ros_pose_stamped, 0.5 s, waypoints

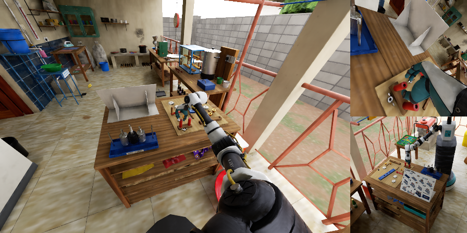R 543 -526 911, 0 0 -100, 99 17 0, 33, tips 15 23 124, 24 71 125, 6 71 125, -10 40 66, -21 39 60. Base. Head -40 36. Camera 86 -62 1432, 59 -52 -62, -64 -76 3
pose: {position: {x: 0.5427, y: -0.5257, z: 0.9108}, orientation: {x: -0.645, y: -0.765, z: -0.001, w: 0.001}}
gripper: {position: 0.0330}
thumb: {thumb_x: 0.0147, thumb_y: 0.0229, thumb_z: 0.1239}
index: {index_x: 0.0238, index_y: 0.0709, index_z: 0.1253}
middle: {middle_x: 0.0062, middle_y: 0.0710, middle_z: 0.1248}
ring: {ring_x: -0.0099, ring_y: 0.0402, ring_z: 0.0659}
little: {little_x: -0.0214, little_y: 0.0390, little_z: 0.0596}
base: {forward: 0.0000, left: 0.0000, turn_left: 0.000}
head: {pan: -0.700, tilt: 0.620}

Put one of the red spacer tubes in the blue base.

pose: {position: {x: 0.5421, y: -0.5257, z: 0.8883}, orientation: {x: -0.645, y: -0.764, z: -0.001, w: 0.001}}
gripper: {position: 0.0335}
thumb: {thumb_x: 0.0148, thumb_y: 0.0226, thumb_z: 0.1240}
index: {index_x: 0.0239, index_y: 0.0711, index_z: 0.1253}
middle: {middle_x: 0.0062, middle_y: 0.0712, middle_z: 0.1249}
ring: {ring_x: -0.0099, ring_y: 0.0402, ring_z: 0.0660}
little: {little_x: -0.0211, little_y: 0.0391, little_z: 0.0595}
